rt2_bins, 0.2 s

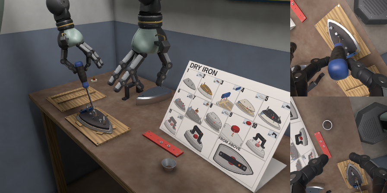R 380 -311 304, 0 0 -100, -90 43 0, 36, tips 0 -28 145, 23 102 130, 0 26 146, -23 102 129. L 423 57 256, 8 -22 -97, -63 74 -22, 23, tips 0 21 144, 23 -79 145, 0 -20 146, -23 -78 145. Base. Camera -101 -686 550, 70 57 -43, 63 -78 -1

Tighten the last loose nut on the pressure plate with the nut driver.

0 128 128 128 128 128 128 181 128 128 128 128 128 128 128 128 128 128 128 128 128 128 124 128 128 128 239 128 128 128 128 128 128 128 128 128 128 128 128 128 128 128
